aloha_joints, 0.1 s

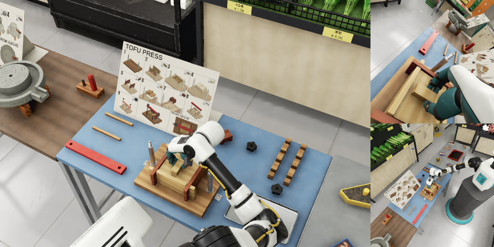R joints 12 39 111 55 -80 -14, 471 -326 107, -1 3 -100, 86 51 1, 18, tips 15 30 124, 24 64 125, 5 64 124, -10 42 56, -22 42 51. Torso joints 357. Base. Camera -233 -2 1228, 58 -29 -76, -50 -87 -4
[0.204, 0.680, 1.935, 0.955, -1.397, -0.245, 0.19, 0.015, 0.030, 0.124, 0.024, 0.064, 0.125, 0.005, 0.064, 0.124, -0.010, 0.042, 0.056, -0.022, 0.042, 0.051, 0.357, 0.000, 0.000, 0.000]

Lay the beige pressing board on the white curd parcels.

[0.204, 0.679, 1.935, 0.954, -1.398, -0.246, 0.04, 0.015, 0.036, 0.122, 0.023, 0.060, 0.124, 0.005, 0.060, 0.123, -0.010, 0.042, 0.056, -0.021, 0.041, 0.051, 0.357, 0.000, 0.000, 0.000]
